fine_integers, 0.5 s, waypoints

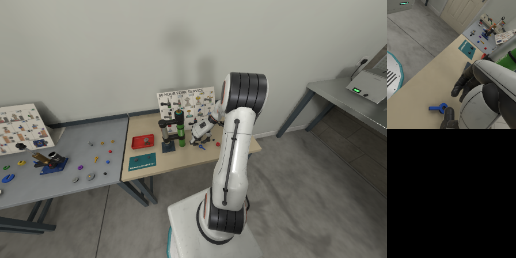R 478 -122 797, 1 0 -100, 6 100 0, 15, tips 24 41 154, 24 92 156, 9 62 106, -14 57 93, -30 55 85. Base. Head -23 48. Camera 14 125 1521, 62 -26 -74, -39 -92 0
47793,-12179,79657,962,31306,-4,1463,2427,4094,15444,2445,9180,15641,875,6194,10555,-1417,5747,9336,-2998,5499,8458,0,0,0,-3976,8299

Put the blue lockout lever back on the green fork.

47813,-12244,75777,-669,31398,4,1438,2438,4107,15447,2476,9140,15604,838,6141,10517,-1423,5745,9353,-2953,5505,8461,16,-8,0,-3972,8298
